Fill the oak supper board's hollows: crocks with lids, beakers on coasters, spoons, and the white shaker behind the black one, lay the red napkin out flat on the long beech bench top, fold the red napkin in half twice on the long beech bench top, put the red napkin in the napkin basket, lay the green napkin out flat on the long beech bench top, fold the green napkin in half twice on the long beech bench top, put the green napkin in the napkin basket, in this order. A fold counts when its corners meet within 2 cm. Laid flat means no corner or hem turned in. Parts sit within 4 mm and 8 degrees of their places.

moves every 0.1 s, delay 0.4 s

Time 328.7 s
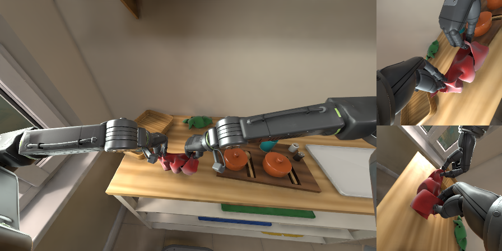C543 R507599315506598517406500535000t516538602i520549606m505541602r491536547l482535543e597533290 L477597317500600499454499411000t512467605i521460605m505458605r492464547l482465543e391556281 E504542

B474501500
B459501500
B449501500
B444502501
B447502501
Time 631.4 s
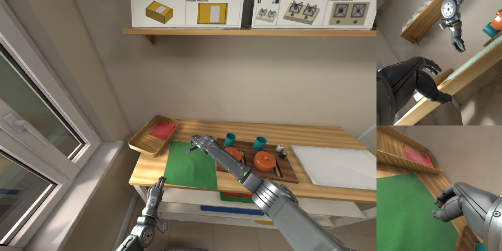C543 R510648363492598518475481595015t512525604i520553605m505553605r492534555l482533550e574610277 L469663314512557581491582443061t512497605i520424605m505424606r491466555l482467550e429623208 E504542

R523502444518505502500t501493500i500507500m500507500e525516434 L500500501t500501500i500499500
R521504444520505502500t500497500i500502500m500502500e519514431 L500499501t500502500i500498500m500499500
R519505444520505501500t500493500i500507500m500507500e513511428 L500500501
R519506444521505501500t500497500i500502500m500502500e508507425 L500500501m500498500
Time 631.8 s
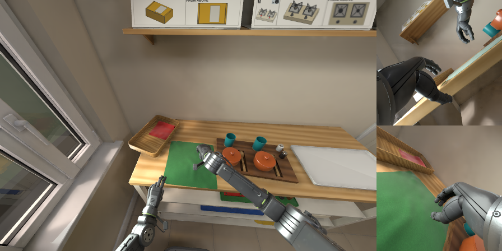C543 R519647348490594534482465592026t512520604i520559605m505559605r492534555l482533550e586617259 L469663315513557581491582443063t512498605i520423605m505423606r491466555l482467550e429623209 E504542

R519506444521505501500t500493500i500507500m500507500e504503425 L500500501
R519508445521505500500t500498500i500502500m500502500e501498429 L501500501t500501500i500499500
R517512450521505500500t500493500i500507500m500507500e497497440 L501500501
R513519459520505500500t500498500i500502500m500502500 L500499501t500501500i500499500m500499500
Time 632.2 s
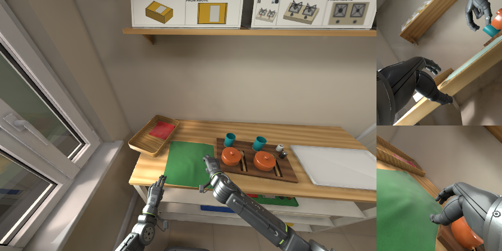C543 R526647332490584553488447584038t513514604i520565605m505565605r492534555l482533550e592621238 L469663316512557581491582443066t512500605i520421605m505422606r491466555l482467550e429623210 E504542

R508528472518504501500t500493500i500506500m500506500 L500499502i500499500
R503535484515503501500i500505500m500505500
R500534493511502500500i500504500m500504500 L500500502
R499529497
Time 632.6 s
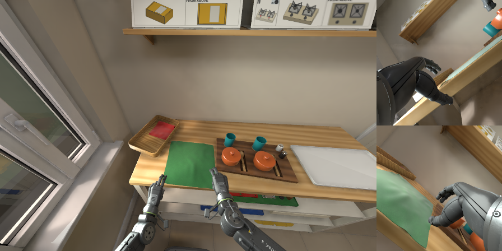C543 R532650317493571570493429570049t513509604i520570605m505570605r492534555l482533550e592620219 L469663317512557581491582443068t512501605i520420605m505420606r491466555l482467550e429624211 E504542

R499519498503500500500
hold
L500500499
hold
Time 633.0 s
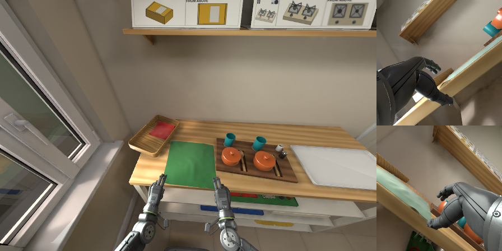C543 R534659312496559581497419558059t512504604i520575605m506575605r492534555l482533550e588622218 L469663317512557581491582443070t512502605i520420605m505420606r491466555l482467550e429624211 E504542

hold
hold
hold
R500500500
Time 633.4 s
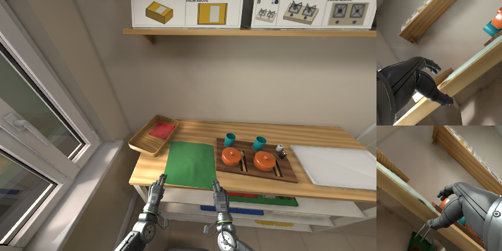C543 R534663312495557582496418557060t512503604i520575605m506575605r492534555l482533550e588623219 L469663317512557581491582443070t512502605i520420605m505420606r491466555l482467550e429624211 E504542

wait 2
R500509500 L500509499
R500517500 L500517499
R501522499 L500522499
R501521499 L500522500
R501516499 L500516499
R500510498t500503500i500497500m500497500 L500510499t500498500i500503500m500502500
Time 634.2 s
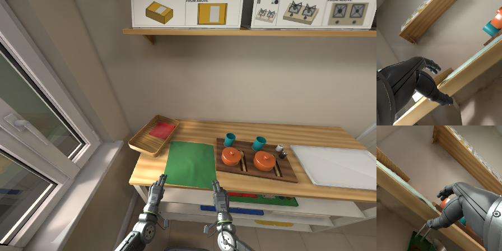C543 R534665312495557582496418557060t512503604i520575605m506575605r492534555l482533550e587623219 L469665317512557581491582443070t512502605i520420605m505420606r491466555l482467550e429624212 E504542

Rt500506500m500498500 L500504498i500502500m500501499
R500500498t500503500i500498500m500498500 L501499497t501492501i500504501m500504500r500500498l500500498
R500498498t500502500m500499500 L501497497t500497500i500504500m500504500r501500500l500501500
R500497498t500506500i500496500m500496499r500500499 L501496497t500498500i500504500m500505500r500500501
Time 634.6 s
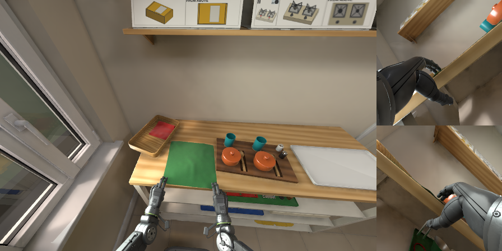C543 R534670311495557582496418557059t512504604i520575605m506575605r492534555l482533550e585624221 L469671317512557581491582444069t512501605i520420605m505420606r491466555l482467550e430625215 E504542

R500496499t500502500i500497500m500498500r500501500 L500496497t500499499m500505500r500500501l500500501
R499496499t500505500i500495500m500495500r500500501 L500495496t500496500i500504500m500505500
R499496499t500504500i500495500m500495500r500500501 L500495496t500492500i500504500m500505500
R500496498i500495500m500493500 L500495496t500494500i500506500m500505500
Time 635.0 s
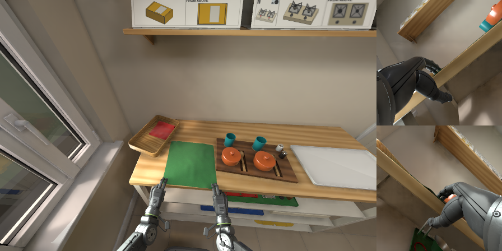C543 R534670311495557582496418557052t513509604i520573605m505573605r492534555l482533550e585624221 L470671317512557581491582443060t513496605i520424606m505424605r492466555l482468550e430625214 E504542

R500496498t500503500i500495500 L500495497t500492500i500506500m500505500
R500496498t500503500i500493500m500495500 L500495497t500496500i500506500m500507500
R500496499t500503500i500495500m500495500 L500495497t500497500i500505500m500505500
R500496498t500506500i500495500m500493500 L500495497t500495500i500507500m500505500
